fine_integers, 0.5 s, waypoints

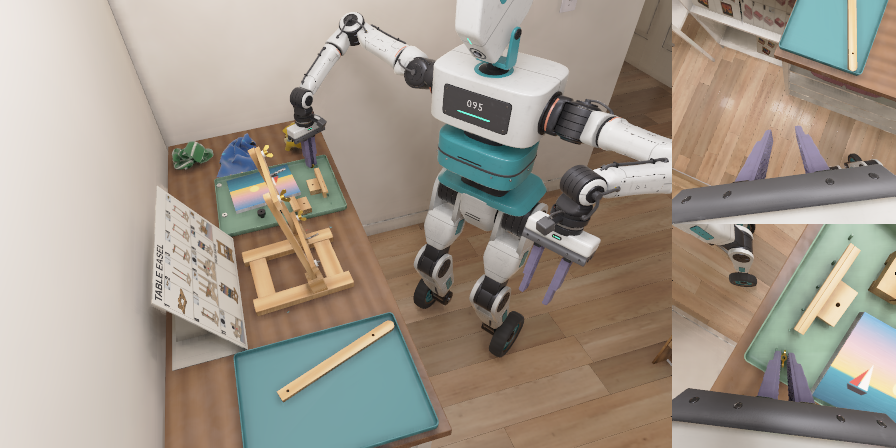R 300 -541 28, 0 0 -100, 99 -13 0, 12. L 490 381 208, 26 -1 -97, -4 -100 0, 42. Base. Camera 1194 553 1042, -48 -54 -69, -69 72 -9
29953,-54113,2826,23650,20676,18,1223,48997,38066,20836,31110,-660,4109,4185,0,0,0

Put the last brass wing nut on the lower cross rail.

29956,-54118,2833,23617,20726,13,0,49034,38027,20746,31112,-661,4109,4185,7,-1,0
